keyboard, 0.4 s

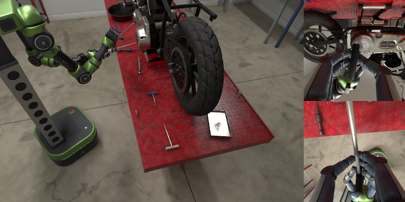R -277 934 1335, -6 97 25, 24 26 -94, 0, tips 0 -6 143, 12 8 146, -12 12 146. L -323 950 1317, 97 0 24, -24 -9 97, 11, tips 0 14 145, 12 -14 146, -12 -14 146. Base. Camera 1906, 2 76 65, 100 -2 0

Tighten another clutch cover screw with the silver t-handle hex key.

R> d1 s2 middle 0 -1 -1 L> x11
